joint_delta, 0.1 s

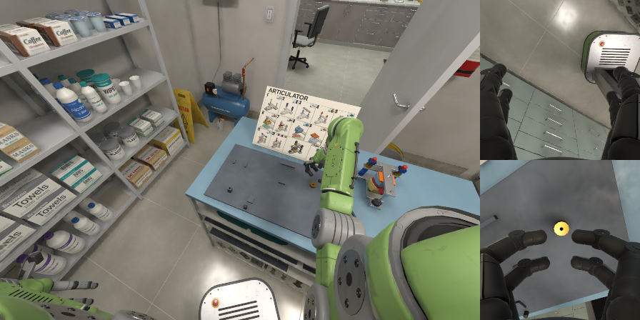R joints 29 -13 86 37 123 144 -116, 461 -405 81, 0 0 -100, -86 -51 0, 26, tips 19 -21 131, 18 21 131, -18 21 131, -18 -21 131. L joints 65 -51 92 78 105 164 130, 202 462 86, 0 0 -100, 0 -100 0, 126, tips 18 74 147, 18 -74 147, -18 -74 147, -18 74 147. Torso joints 750. Base. Head -10 50. Camera 107 -13 692, 63 -11 -77, -17 -98 0

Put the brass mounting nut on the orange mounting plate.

R498495468524523474521500t500501501i500500501m500500500r500500500 L501500499500501500499500 B500500500
